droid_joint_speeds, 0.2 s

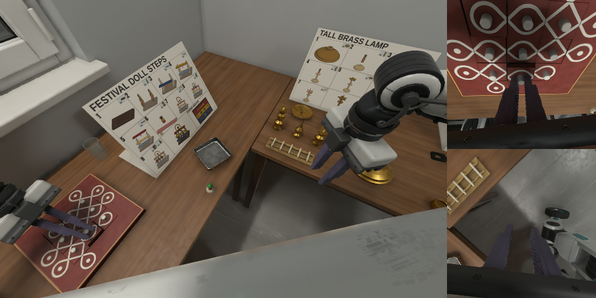R joints 60 77 -61 137 -94 94 -32, 305 -297 178, 0 1 -100, -100 1 0, 32. L joints 29 73 -50 97 -76 80 -107, 319 335 48, -26 -46 -85, 87 -49 0, 11. Torso joints 365. Base. Head -11 54. Camera 141 -14 583, 57 -11 -81, -20 -98 0

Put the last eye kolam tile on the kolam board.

[0.00, 0.00, 0.00, 0.00, 0.00, 0.00, 0.00, 0.75, -0.03, -0.01, -0.01, -0.02, -0.01, -0.03, -0.02, 0.94, 0.000, 0.000, 0.000, 0.00, 0.00, 0.00]
